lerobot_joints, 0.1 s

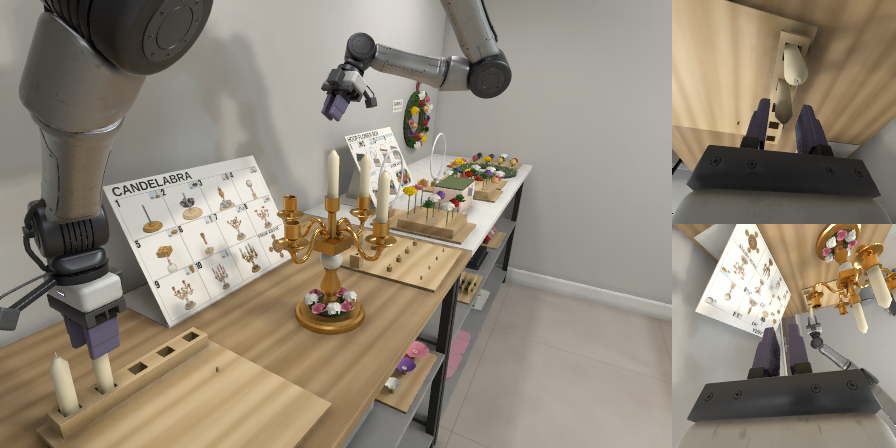R joints -38 23 12 140 52 -79 -49, 222 -255 390, 28 49 -82, -86 50 0, 15. L joints 37 40 -88 62 63 -44 -76, 424 354 118, 0 0 -100, 95 -32 0, 34. Torso joints 722. Base. Camera 0 749 473, 19 -92 -34, -98 -21 2
{"right_j1.pos": -38.4, "right_j2.pos": 23.0, "right_j3.pos": 11.8, "right_j4.pos": 140.1, "right_j5.pos": 52.1, "right_j6.pos": -78.7, "right_j7.pos": -49.1, "right_grip.pos": 16, "left_j1.pos": 37.2, "left_j2.pos": 39.5, "left_j3.pos": -88.1, "left_j4.pos": 61.9, "left_j5.pos": 63.2, "left_j6.pos": -44.3, "left_j7.pos": -75.7, "left_grip.pos": 36, "t1.pos": 722.2, "forward.pos": 0.0, "left.pos": 0.0, "turn_left.pos": 0.0}

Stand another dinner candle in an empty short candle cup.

{"right_j1.pos": -38.4, "right_j2.pos": 23.0, "right_j3.pos": 11.8, "right_j4.pos": 140.1, "right_j5.pos": 52.1, "right_j6.pos": -78.7, "right_j7.pos": -49.1, "right_grip.pos": 16, "left_j1.pos": 36.1, "left_j2.pos": 36.6, "left_j3.pos": -87.7, "left_j4.pos": 56.1, "left_j5.pos": 64.7, "left_j6.pos": -42.2, "left_j7.pos": -78.8, "left_grip.pos": 36, "t1.pos": 722.3, "forward.pos": 0.0, "left.pos": 0.0, "turn_left.pos": 0.0}
